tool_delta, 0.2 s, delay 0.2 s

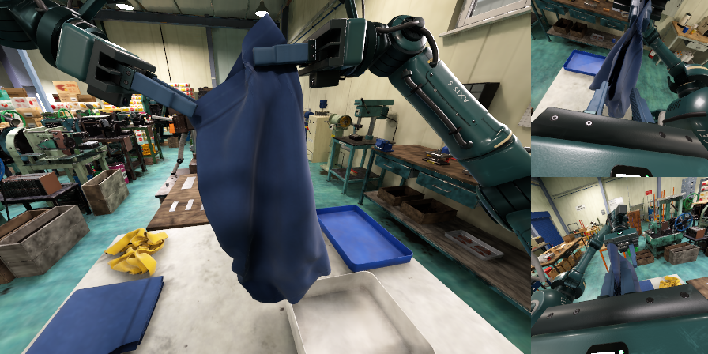R -6 -52 296, -98 9 -17, -17 0 98, 6. L -113 11 285, 85 50 15, 18 0 -98, 39. Base. Head -10 24. Camera 617, 0 41 91, 100 0 0

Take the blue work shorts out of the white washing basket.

R501500500500500500498 L500500500500500500461
